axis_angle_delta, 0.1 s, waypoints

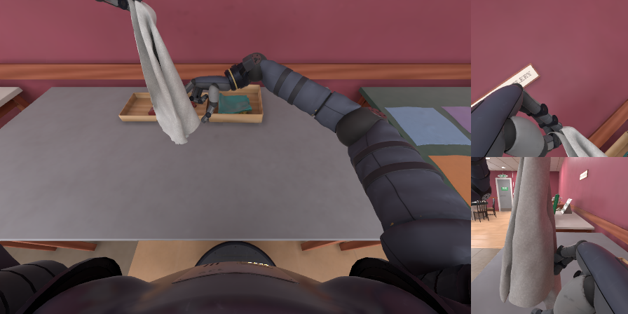R 502 126 206, -55 47 -69, 28 88 38, 57, tips 15 11 124, 23 82 125, 6 83 125, -10 40 66, -21 39 59. L 497 179 452, 64 -30 -71, -64 30 -70, 0, tips 15 -35 125, 24 -48 125, 8 -49 127, -10 -43 56, -22 -41 51. Base. Head 0 54. Camera 123 0 507, 58 0 -81, 0 -100 0

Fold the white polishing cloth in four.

right position: -0.5 0.0 -0.1; rotation: -0.23 -0.11 -0.97 0.3; gripper: 5.7; thumb: 0.0 0.0 0.0; index: 0.0 0.0 0.0; middle: 0.0 0.0 0.0; ring: 0.0 0.0 0.0; little: 0.0 0.0 -0.2
left position: 0.0 0.0 0.0; thumb: 0.2 -2.1 -0.8; index: -0.3 0.9 -0.4; middle: -0.3 1.0 -0.6; ring: -0.1 0.1 0.0; little: 0.1 0.1 0.1
